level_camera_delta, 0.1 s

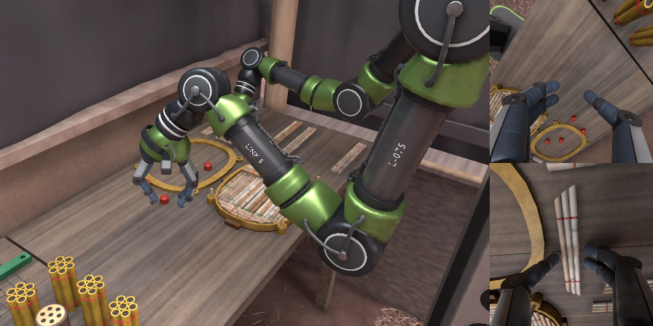R 18 649 1193, 0 100 0, 53 0 85, 35, tips 0 -27 145, 12 26 146, -12 25 146. L -122 507 682, 0 100 0, -100 0 -8, 36, tips 0 27 145, 12 -26 147, -12 -26 146. Base. Camera 675, 3 53 85, 100 -5 0

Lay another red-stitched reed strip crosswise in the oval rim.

R500509496501503499499t500500500i500500500m500500500 L500500500500500500501t500499500i500500500m500499500 B500500500
